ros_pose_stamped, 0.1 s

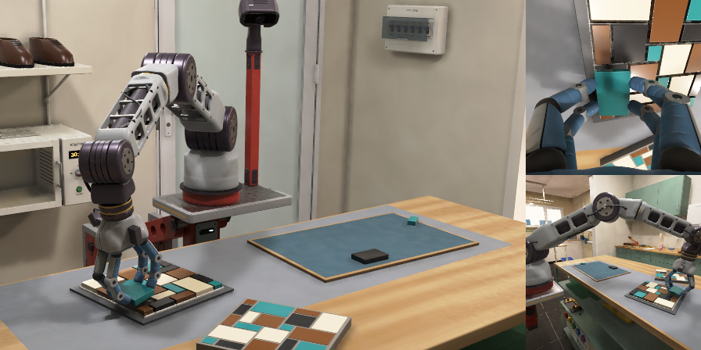R 785 -503 44, -4 19 -98, -18 97 19, 41, tips 18 -29 146, 18 28 146, -18 28 146, -18 -29 146. Camera 1945 -1087 570, -77 59 -23, 60 80 2
pose: {position: {x: 0.7847, y: -0.5027, z: 0.0435}, orientation: {x: 0.091, y: -0.991, z: -0.095, w: 0.009}}
gripper: {position: 0.0407}
thumb: {thumb_x: 0.0182, thumb_y: -0.0286, thumb_z: 0.1460}
index: {index_x: 0.0184, index_y: 0.0281, index_z: 0.1459}
middle: {middle_x: -0.0184, middle_y: 0.0280, middle_z: 0.1458}
ring: {ring_x: -0.0184, ring_y: -0.0287, ring_z: 0.1459}

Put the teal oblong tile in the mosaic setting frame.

pose: {position: {x: 0.7847, y: -0.5026, z: 0.0427}, orientation: {x: 0.091, y: -0.991, z: -0.094, w: 0.009}}
gripper: {position: 0.0262}
thumb: {thumb_x: 0.0181, thumb_y: -0.0194, thumb_z: 0.1435}
index: {index_x: 0.0184, index_y: 0.0136, index_z: 0.1419}
middle: {middle_x: -0.0184, middle_y: 0.0138, middle_z: 0.1417}
ring: {ring_x: -0.0184, ring_y: -0.0136, ring_z: 0.1418}
